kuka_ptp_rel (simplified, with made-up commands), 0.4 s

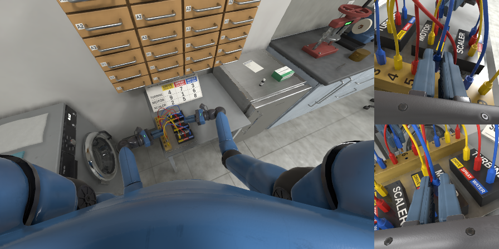R joints 1 19 66 71 -90 85, 545 -15 83, -1 95 -32, 100 1 -1, 12. L joints 23 -9 98 75 -83 91, 461 146 83, 49 -83 -26, -86 -50 0, 12. Torso joints 624. Base. Camera 97 -3 794, 50 -2 -86, -4 -100 0

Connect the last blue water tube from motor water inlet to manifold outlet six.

R: PTP_REL {A1 0.00, A2 0.25, A3 -2.43, A4 0.32, A5 1.08, A6 -2.00}
R: GRIP(0.0)
L: PTP_REL {A1 -0.83, A2 0.30, A3 -2.05, A4 0.25, A5 1.25, A6 -1.49}
L: GRIP(0.0)
